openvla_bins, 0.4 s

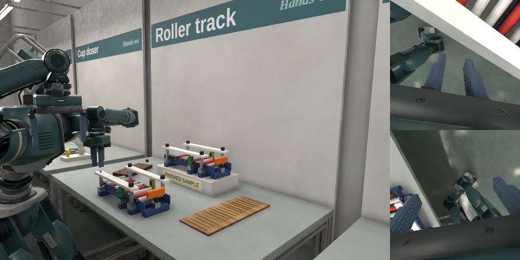R -367 26 770, 0 99 13, -78 8 -63, 110. L -404 140 1173, 0 99 13, 88 6 -47, 28. Base. Camera 468, 1 -99 -13

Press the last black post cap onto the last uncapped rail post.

128 128 128 128 128 128 255 128 128 128 128 128 128 65 112 153 118
